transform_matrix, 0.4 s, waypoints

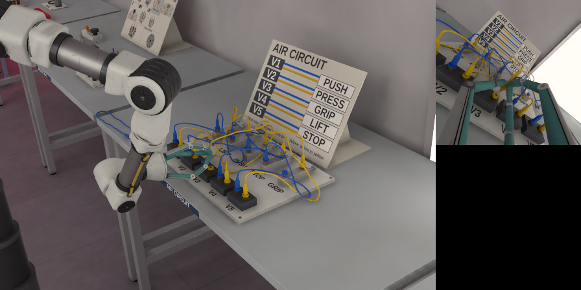R 358 -527 92, 84 -52 -13, -50 -85 17, 4, tips 0 -11 198, 4 6 197, -4 6 197. Base. Camera -893 -1239 902, 77 42 -48, 44 -90 -7
matrix: 0.197 -0.499 0.844 0.358 0.078 -0.850 -0.521 -0.527 0.977 0.168 -0.129 0.092; gripper: 0.004; thumb: 0.000 -0.011 0.198; index: 0.004 0.006 0.197; middle: -0.004 0.006 0.197
base: 0.000 0.000 0.000

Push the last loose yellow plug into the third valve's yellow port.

matrix: 0.192 -0.500 0.845 0.356 0.050 -0.855 -0.517 -0.526 0.980 0.142 -0.139 0.083; gripper: 0.012; thumb: 0.000 0.007 0.191; index: -0.014 -0.008 0.188; middle: 0.013 -0.007 0.188
